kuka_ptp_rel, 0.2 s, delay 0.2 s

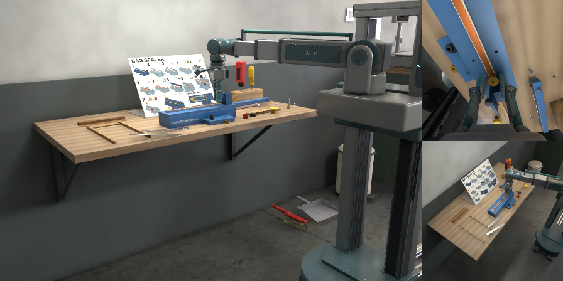R joints 71 92 90 85 0 -92 129, 262 -599 913, 0 0 -100, -33 -94 0, 26. Torso joints 630. Base. Camera 1324 870 1227, -55 -79 -27, -82 57 -1

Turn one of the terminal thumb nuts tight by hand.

PTP_REL {A1 0.03, A2 0.00, A3 -0.5, A4 -0.4, A5 -0.01, A6 -0.04, A7 -23.97}
